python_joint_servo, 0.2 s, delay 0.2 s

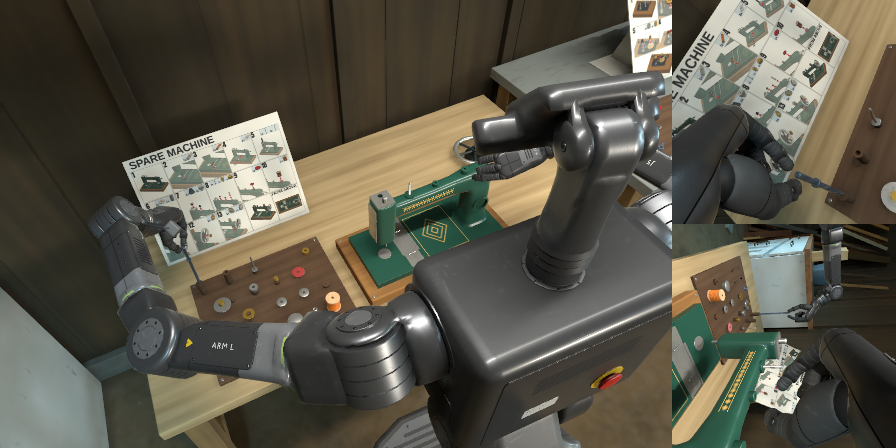R joints 7 62 -7 121 -74 53 85, 400 -212 281, 66 32 -68, -27 95 18, 10, tips 15 29 124, 15 64 125, 6 43 75, -10 40 66, -22 39 59. L joints 57 52 -43 53 89 -66 -47, 573 458 194, 0 0 -100, -82 57 0, 2, tips 15 -35 124, 16 -59 125, 7 -43 74, -10 -40 65, -21 -39 59. Torso joints 375. Base. Camera -245 318 1036, 64 -18 -75, -36 -93 -8
right.servo_j([0.128, 1.085, -0.119, 2.120, -1.286, 0.919, 1.480])
right.gripper.move(0.010)
right.move_thumb(0.015, 0.029, 0.124)
right.move_index(0.015, 0.064, 0.125)
right.move_middle(0.006, 0.043, 0.075)
right.move_ring(-0.010, 0.040, 0.066)
right.move_little(-0.022, 0.039, 0.059)
left.servo_j([1.000, 0.905, -0.757, 0.929, 1.550, -1.157, -0.824])
left.gripper.move(0.002)
left.move_thumb(0.015, -0.035, 0.124)
left.move_index(0.016, -0.059, 0.125)
left.move_middle(0.007, -0.043, 0.074)
left.move_ring(-0.010, -0.040, 0.065)
left.move_little(-0.021, -0.039, 0.059)
torso.move(0.375)
base.move(0.000, 0.000, 0.000)

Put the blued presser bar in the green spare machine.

right.move_thumb(0.015, 0.030, 0.124)
right.move_index(0.015, 0.065, 0.126)
right.move_ring(-0.010, 0.040, 0.065)
left.servo_j([0.990, 0.911, -0.756, 0.946, 1.551, -1.151, -0.815])
left.gripper.move(0.006)
left.move_thumb(0.015, -0.031, 0.125)
left.move_index(0.016, -0.062, 0.126)
left.move_ring(-0.010, -0.040, 0.066)
